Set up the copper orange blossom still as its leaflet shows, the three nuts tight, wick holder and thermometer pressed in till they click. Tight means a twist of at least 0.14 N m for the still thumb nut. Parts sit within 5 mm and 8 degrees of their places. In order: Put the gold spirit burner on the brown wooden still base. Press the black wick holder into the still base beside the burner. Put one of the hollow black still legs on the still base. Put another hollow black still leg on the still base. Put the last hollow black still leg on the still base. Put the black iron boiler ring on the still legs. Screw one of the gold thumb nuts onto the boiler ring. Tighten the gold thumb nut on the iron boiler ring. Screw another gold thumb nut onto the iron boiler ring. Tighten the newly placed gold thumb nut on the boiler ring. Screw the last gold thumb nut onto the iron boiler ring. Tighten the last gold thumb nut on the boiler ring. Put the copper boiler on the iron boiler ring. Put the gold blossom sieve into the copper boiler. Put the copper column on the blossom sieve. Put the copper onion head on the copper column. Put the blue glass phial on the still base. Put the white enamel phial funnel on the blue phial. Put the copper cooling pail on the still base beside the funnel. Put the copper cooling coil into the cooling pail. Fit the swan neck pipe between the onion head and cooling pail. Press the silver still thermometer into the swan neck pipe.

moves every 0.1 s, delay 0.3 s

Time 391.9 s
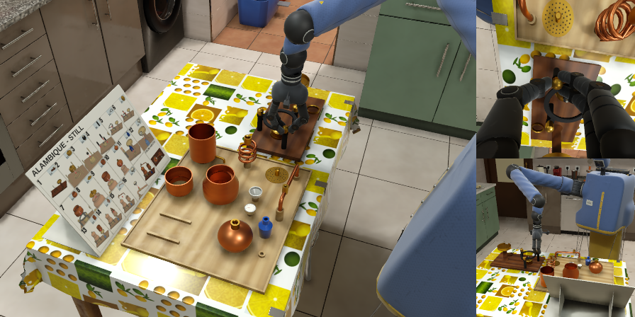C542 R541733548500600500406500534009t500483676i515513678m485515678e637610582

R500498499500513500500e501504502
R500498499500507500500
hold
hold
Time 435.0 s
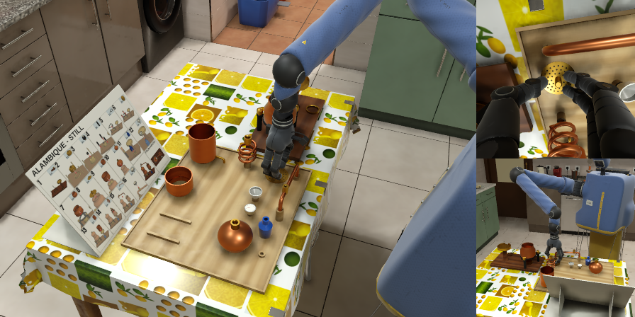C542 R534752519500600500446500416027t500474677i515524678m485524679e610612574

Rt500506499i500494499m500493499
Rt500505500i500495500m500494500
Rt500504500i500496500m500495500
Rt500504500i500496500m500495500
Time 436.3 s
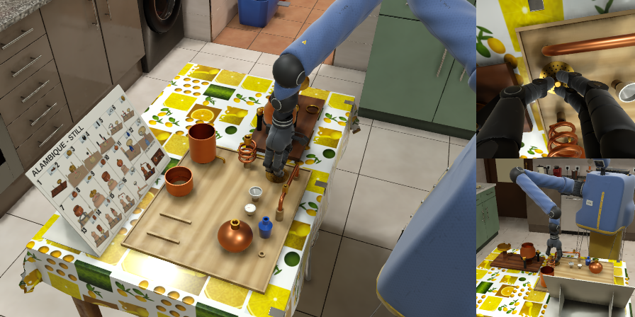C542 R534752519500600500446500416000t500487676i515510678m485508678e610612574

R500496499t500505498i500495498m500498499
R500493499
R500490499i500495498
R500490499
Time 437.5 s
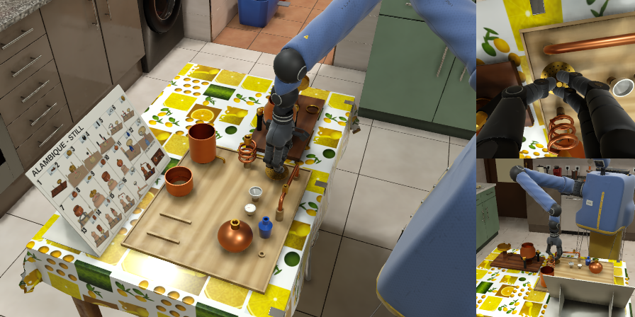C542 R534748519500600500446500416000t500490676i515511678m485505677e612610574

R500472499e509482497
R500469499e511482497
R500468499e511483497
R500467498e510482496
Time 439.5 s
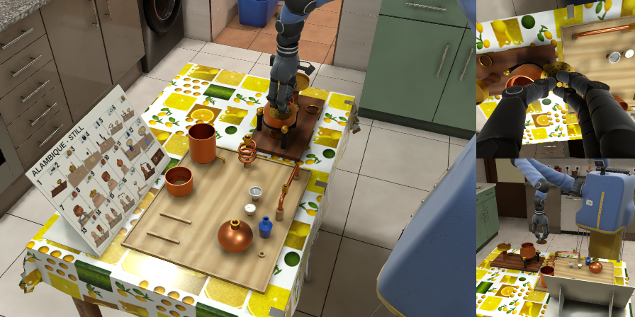C542 R536707545500600499446499416000t500490676i515511678m485505677e636587571

R502499529
R502498525m500496499
R502501517t500506497i500493497
R501504509t500507497m500495498
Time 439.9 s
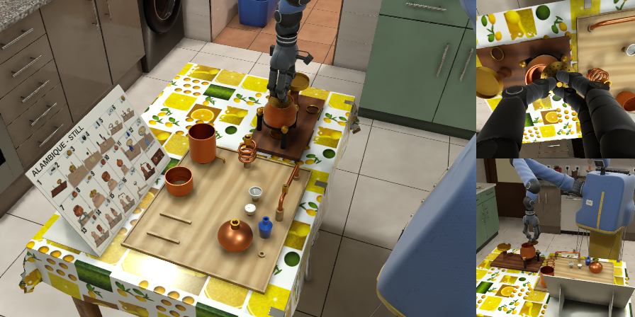C542 R537708560500600499446499416000t500490676i515511678m485505677e640588573

R500505504i500492497
R500504500
R500502499
hold
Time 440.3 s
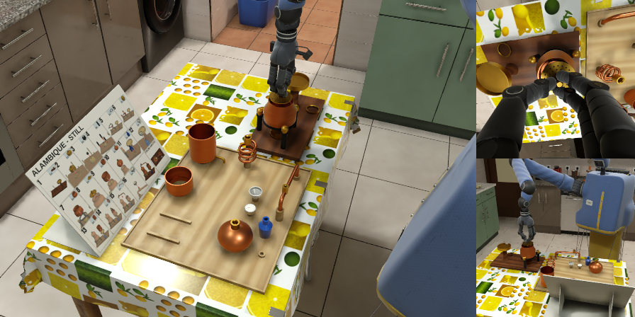C542 R538709567500600499446500416000t500490676i515510678m485505677e642590574

Ri500494498m500496499
Rt500505498m500497499
hold
R501499499
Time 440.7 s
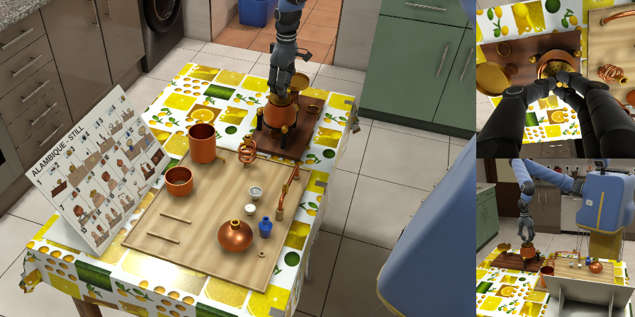C542 R538711567500600500446500416000t500490676i515510678m485505677e642591575

R503501499
R502503500
R501505499
R500507498
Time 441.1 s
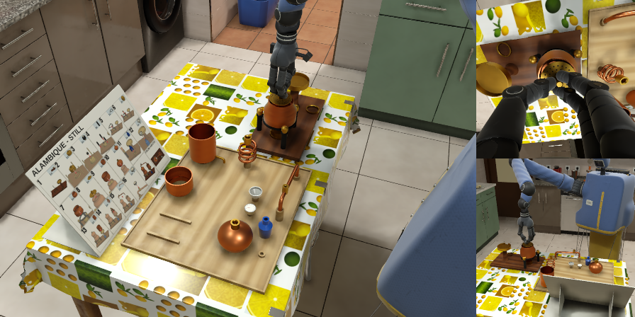C542 R538711567500600500446500416000t500490676i515510678m485505677e642591575

R500507498
R500506498e498504501
R500506499e498503501
R500505499
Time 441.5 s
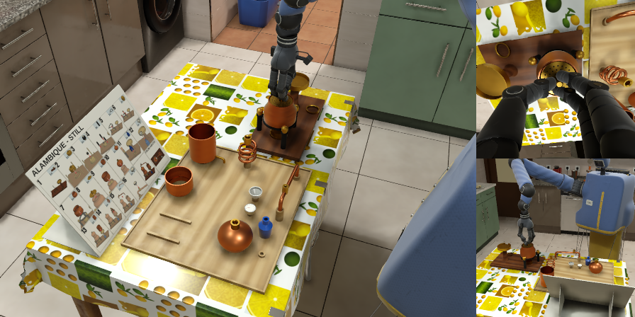C542 R538713567500600500446500416000t500490676i515510678m485505677e642593576

R500504499
hold
hold
hold
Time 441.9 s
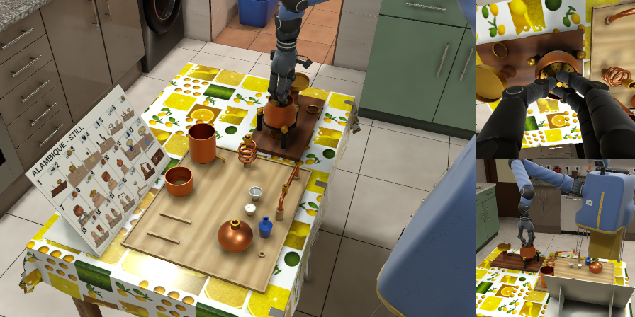C542 R538717567500600500446500416000t500490676i515510678m485505677e641594576

Rt500502498i500498498m500501499
Rt500495500i500504500m500508501
Rt500491500i500508500m500513501
Rt500490501i500508501m500514502
R500499498t500494501i500507501m500513502
Ri500505501m500509501
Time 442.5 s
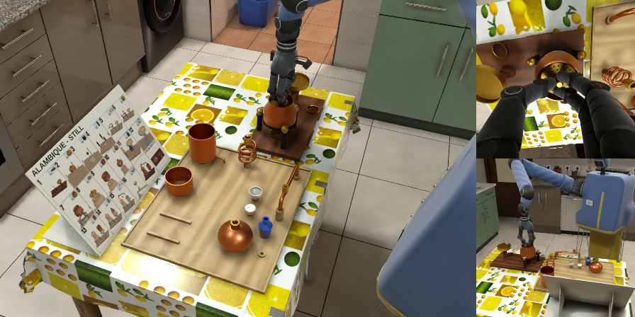C542 R538717568500600500446500416000t500488676i515512677m485507677e641594576

Ri500501500m500501500
hold
Ri500499500m500497500
Ri500499500m500498500
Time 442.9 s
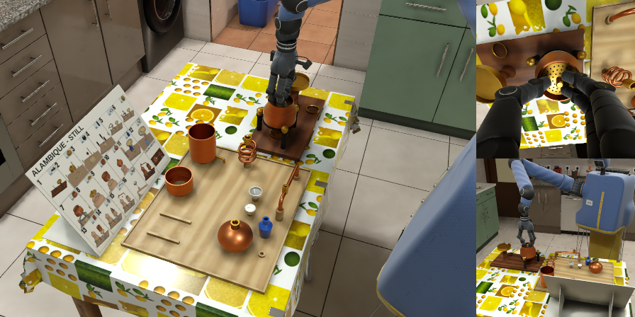C542 R538718567500600500446500416018t500480677i515520678m485522679e641594576

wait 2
R500497498
R500494497
R500490497
R499487498
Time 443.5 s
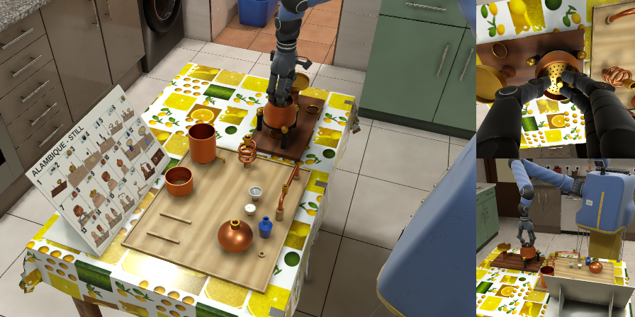C542 R538718567500600500446500416016t500480677i515519678m485519678e641594576

R499484499
R500484499
R500488499
R500493499
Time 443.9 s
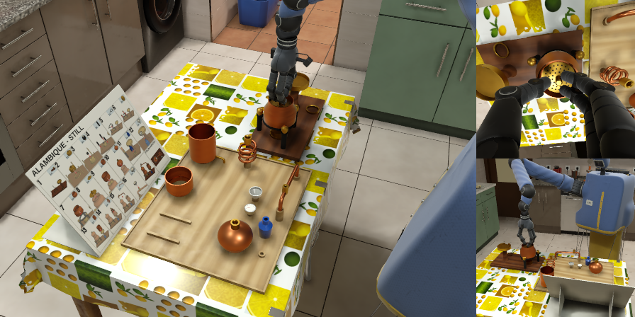C542 R538715567500600500446500416016t500480677i515519678m485519678e641592576

R499496499
hold
R500498498
hold
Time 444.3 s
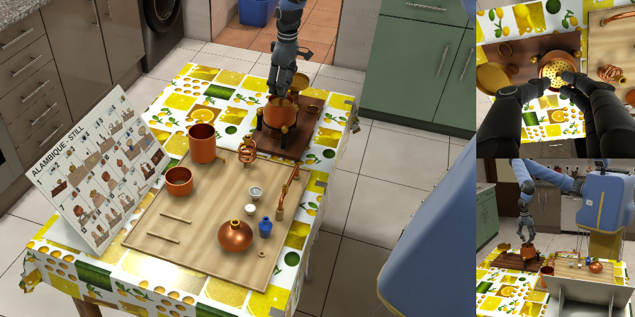C542 R538709567500600500446500416016t500480677i515519678m485519678e642590575

Rt500496500i500504500m500504500
R497499497t500488500i500512500m500512500
R494499494500499500500t500480500i500520500m500520500
R490499490500498500500t500476500i500524500m500525500e488499497
R485499486500497500500t500474500i500526500m500526500e483498495
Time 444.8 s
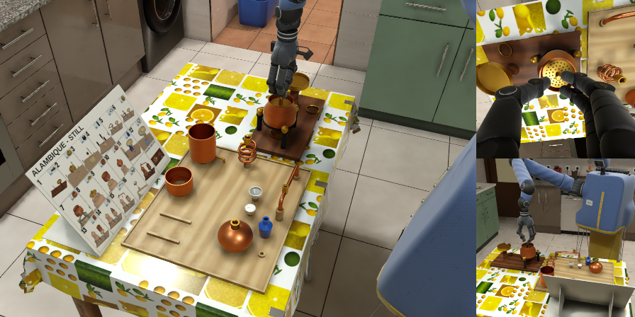C542 R538709567500600500446500416016t500480677i515519678m485519678e642590575

R479498481500496500500t500474500i500527500m500527500e477499494
R473498477500495500500m500518499
R467499473500494500500t500491499i500510499
R463499468500493500500e461500487
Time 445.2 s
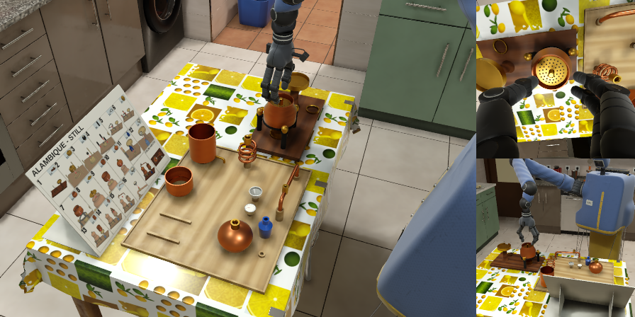C542 R534709564500600500449500414071t500452677i515546679m485546679e637589573

R460499466500492501500e459499484
R460499465501492501500e458501483
R459500465500492501500e457503482
R458501466500492501500e457504480
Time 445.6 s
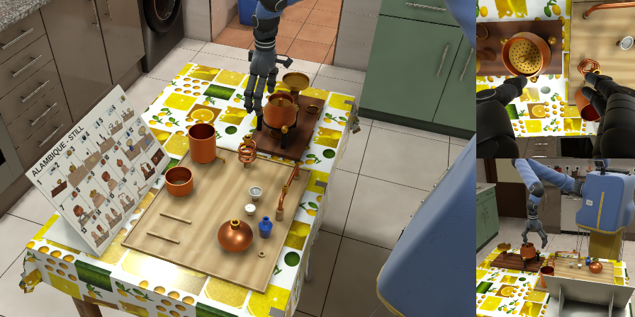C542 R519709552501600499457500410106t500435677i515564678m485563678e622588568

R458502466500492500500e457506478
R458502466500493500500e457507476
R458503466500493501500e459508475
R457504465500493501500e459509473
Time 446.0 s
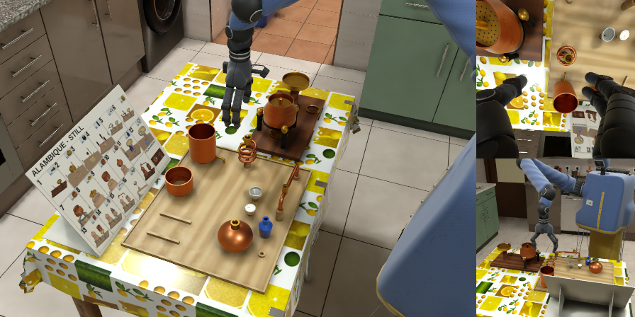C542 R501710538500600500468500405107t500435676i515564678m485564678e603588559

R457505465500494501500e458510471
R457504466500494501500e459510469
R460504469501494501500
R463505471501494501500
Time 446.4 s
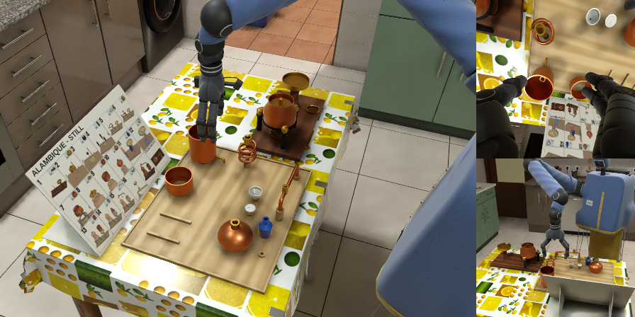C542 R484711525501600500478500402107t500435676i515564678m485564678e583590547

R473509478500495501500
R481514485500496501500
R489518491
R494522493
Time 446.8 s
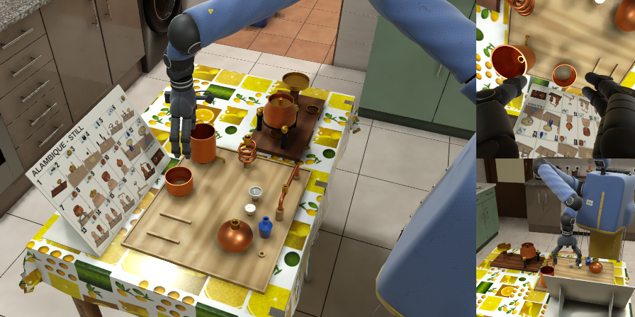C542 R463714509501600500488500401107t500435676i515564678m485564678e566594532

R497526495e491518500
R499529497e492519501
R501526498e494518503
R501520498
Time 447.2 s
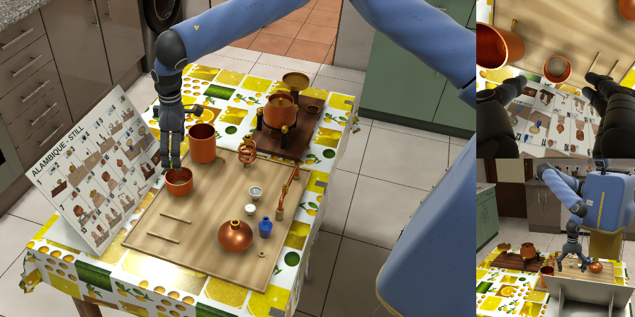C542 R457721505501600500492500400107t500435676i515564678m485564678e559601528

R501513499
R501508499
R500503499
hold
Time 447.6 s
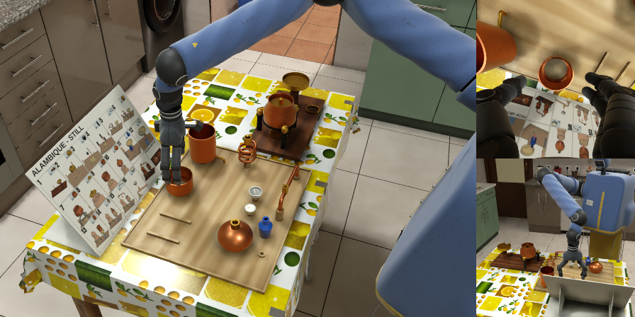C542 R457734504500600500492500400107t500435676i515564678m485564678e557607529

hold
hold
hold
R501501499
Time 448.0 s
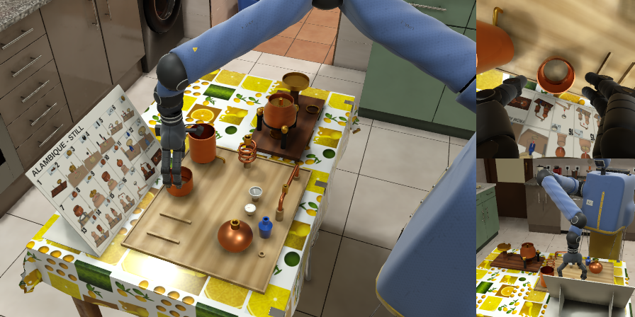C542 R457737504500600500492500400107t500435676i515564678m485564678e557609529

R501505499
R501510499
R500513499
R500515499
R500514499
R501511499
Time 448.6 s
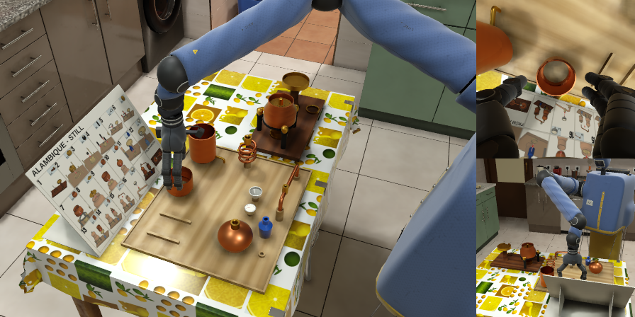C542 R457740504500600500492500400107t500435676i515564678m485564678e556611530

R501507499
R500502499
hold
hold
